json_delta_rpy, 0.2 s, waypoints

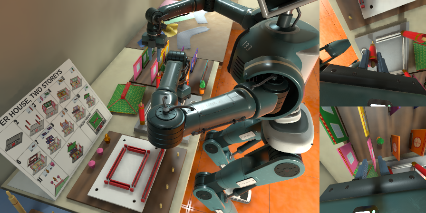R 518 -195 122, 0 0 -100, -100 0 0, 30. L 331 140 121, 0 0 -100, 86 -51 0, 21. Base. Camera 170 835 749, 23 -72 -65, -95 -30 0

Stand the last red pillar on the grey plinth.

{"right": {"position": {"x": -0.2, "y": 0.4, "z": 0.3}}, "left": {"position": {"x": 0.5, "y": 1.2, "z": -9.9}, "rotation": {"roll": -0.2, "pitch": -0.2, "yaw": 0.0}, "grip": 0.00}}
